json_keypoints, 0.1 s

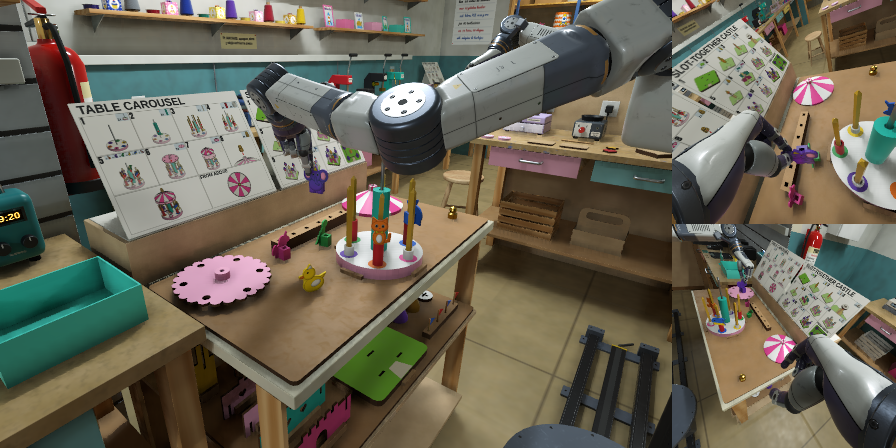R 652 -161 363, -33 20 -92, 51 86 1, 21, tips 15 22 124, 15 72 125, 6 43 74, -10 41 66, -21 39 59. L 590 464 228, -7 -20 -98, -83 55 -5, 0, tips 13 -41 124, 18 -53 126, 7 -45 62, -10 -43 56, -22 -42 51. Base. Camera -210 884 471, 78 -48 -39, -52 -85 0
{"right": {"points": [691.0, -185.3, 473.4, 641.5, -178.6, 362.4, 662.3, -143.1, 362.9], "thumb": [15.3, 21.6, 124.2], "index": [15.4, 72.1, 125.3], "middle": [5.9, 43.5, 74.0], "ring": [-10.1, 40.7, 65.9], "little": [-21.1, 39.0, 59.3]}, "left": {"points": [598.2, 488.1, 344.9, 581.3, 470.0, 227.1, 597.9, 459.0, 228.1], "thumb": [13.4, -40.5, 124.0], "index": [17.6, -53.0, 125.7], "middle": [6.7, -45.0, 62.3], "ring": [-10.1, -43.3, 55.7], "little": [-22.0, -42.0, 50.8]}, "base": [0.0, 0.0, 0.000]}

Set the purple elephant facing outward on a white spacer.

{"right": {"points": [690.9, -185.5, 473.5, 641.5, -178.7, 362.4, 662.3, -143.2, 362.9], "thumb": [15.2, 21.2, 124.3], "index": [15.3, 71.9, 125.1], "middle": [5.7, 43.9, 73.8], "ring": [-10.2, 40.8, 65.6], "little": [-21.6, 39.1, 58.8]}, "left": {"points": [584.5, 471.9, 366.1, 562.1, 459.5, 248.4, 574.6, 443.7, 249.5], "thumb": [21.0, -55.8, 118.9], "index": [19.4, -36.9, 118.9], "middle": [6.7, -44.6, 62.6], "ring": [-10.4, -42.7, 55.8], "little": [-21.4, -41.5, 51.2]}, "base": [0.0, -0.1, 0.000]}
